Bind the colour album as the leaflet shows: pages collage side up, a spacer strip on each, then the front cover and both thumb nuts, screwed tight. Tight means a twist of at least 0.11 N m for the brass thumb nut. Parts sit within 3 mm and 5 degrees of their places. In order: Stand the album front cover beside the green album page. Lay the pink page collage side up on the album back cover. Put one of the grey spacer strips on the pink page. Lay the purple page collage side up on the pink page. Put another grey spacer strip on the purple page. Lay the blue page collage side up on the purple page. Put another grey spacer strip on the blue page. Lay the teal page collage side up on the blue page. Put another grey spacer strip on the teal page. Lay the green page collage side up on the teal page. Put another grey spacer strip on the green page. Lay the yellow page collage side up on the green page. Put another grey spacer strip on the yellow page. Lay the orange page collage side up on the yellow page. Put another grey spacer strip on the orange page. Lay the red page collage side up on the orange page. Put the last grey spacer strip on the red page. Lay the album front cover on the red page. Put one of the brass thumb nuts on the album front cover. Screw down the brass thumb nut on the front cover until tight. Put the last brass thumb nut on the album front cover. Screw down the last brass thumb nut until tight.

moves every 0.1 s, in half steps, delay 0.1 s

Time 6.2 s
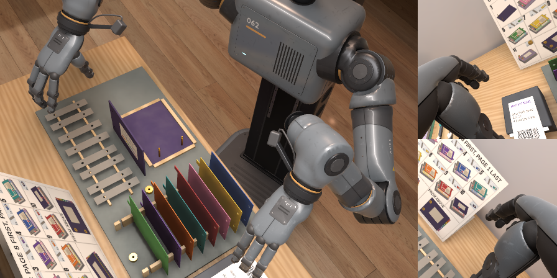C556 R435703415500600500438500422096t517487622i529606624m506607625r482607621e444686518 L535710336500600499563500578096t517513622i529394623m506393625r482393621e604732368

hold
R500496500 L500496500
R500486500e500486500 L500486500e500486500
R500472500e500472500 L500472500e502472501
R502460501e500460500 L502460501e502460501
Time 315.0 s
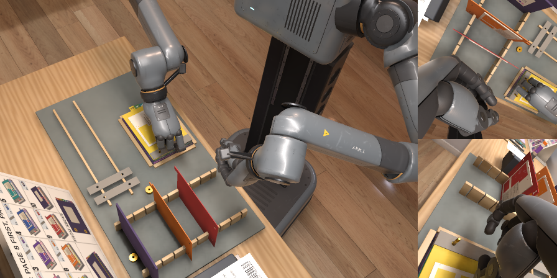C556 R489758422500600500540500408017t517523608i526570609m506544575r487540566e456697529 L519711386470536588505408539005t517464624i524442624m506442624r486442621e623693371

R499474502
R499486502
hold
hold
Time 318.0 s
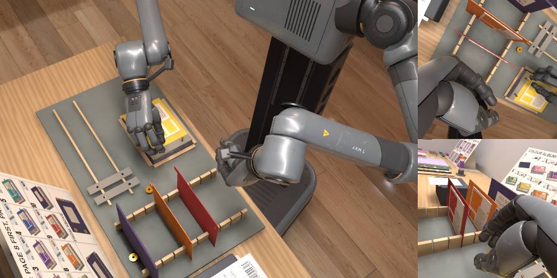C556 R482746410542584467479473406016t517530623i525562625m506564624r487540566e467704538 L519711386470536588505408539005t517464624i524442624m506442624r486442621e623693371

R491490483490524476500t500502500i500499500m500499500r500500501
R491490483490524476500t501507498i500496499m500496499r500500499
R491492483489526478500t499496501i500503501m500501501r500500501
R490492485491526479500
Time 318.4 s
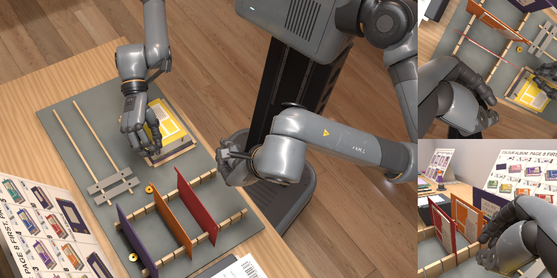C556 R481744407549574454460472413006t518537622i525559624m506560623r487540566e473711539 L519711386470536588505408539005t517464624i524442624m506442624r486442621e623693371

R490490485492524477500
R493490484490524476500t500498501
R493492484489524478500
R493494484491524479500
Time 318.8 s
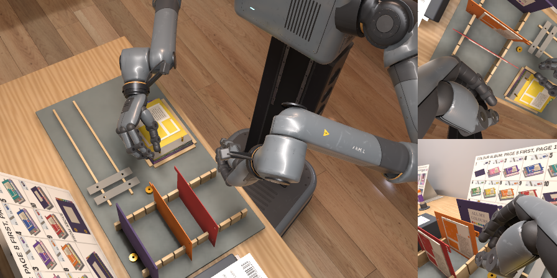C556 R478742403551561439438476425014t517532624i525562625m506562624r487540566e489722537 L519711386470536588505408539005t517464624i524442624m506442624r486442621e623693371

R493494484491524479500
R496498482493520480500
R497504480492518482500
R500508479493518484500
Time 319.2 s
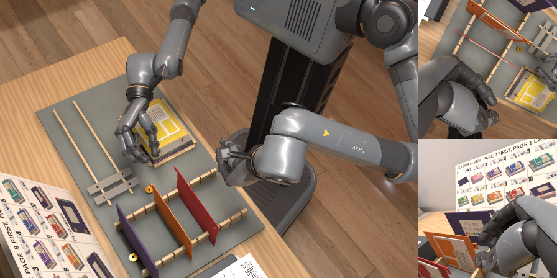C556 R477741398549549428424483437014t517532624i525562625m506562624r487540566e503729532 L519711386470536588505408539005t517464624i524442624m506442624r486442621e623693371

R502510480494518485500
R503510479494516485500
R503510479493516484500e547512469
R503510479494516485500e540508474
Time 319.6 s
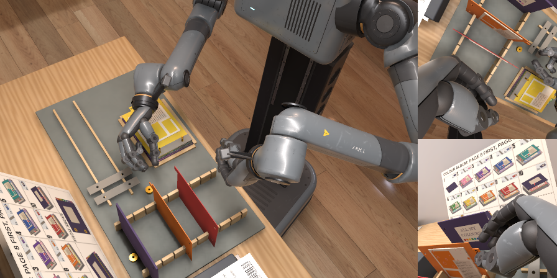C556 R477742394545541421416488446014t517532624i525562625m506562624r487540566e513732527 L519711386470536588505408539005t517464624i524442624m506442624r486442621e623693371

R504508481495514488500e534506476
R503506486496510491500e526504483
R502504492497508494500e516502488
Re508500493
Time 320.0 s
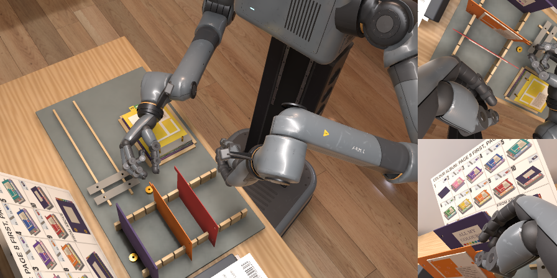C556 R478744390541535416411494455014t517532624i525562625m506562624r487540566e520733522 L519711386470536588505408539005t517464624i524442624m506442624r486442621e623693371

R500500500
hold
hold
R499500497
R497500494
